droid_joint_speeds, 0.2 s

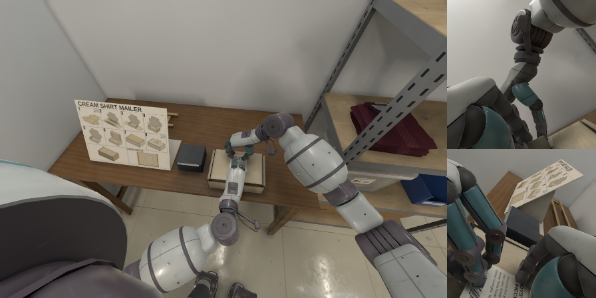R joints 45 21 -54 98 67 -71 -39, 545 109 98, 0 5 -100, -4 100 5, 33, tips 22 32 153, 30 85 154, 6 85 154. L joints -9 22 -40 123 103 57 -97, 465 85 116, 76 13 -64, -62 -17 -77, 0, tips 22 -47 153, 31 -65 155, 5 -67 154. Torso joints 564. Base. Camera 102 24 755, 56 20 -80, 33 -94 0

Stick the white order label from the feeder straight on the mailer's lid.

[0.00, 0.00, 0.00, 0.00, 0.00, 0.00, 0.00, 0.71, 0.000, 0.000, 0.000, 0.000, 0.000, 0.000, 0.000, 0.000, 0.000, 0.00, 0.00, 0.00, 0.00, 0.00, 0.00, 0.00, 0.87, -0.003, 0.047, 0.000, 0.000, -0.047, 0.000, 0.000, -0.042, 0.000, 0.000, 0.000, 0.000, 0.00]
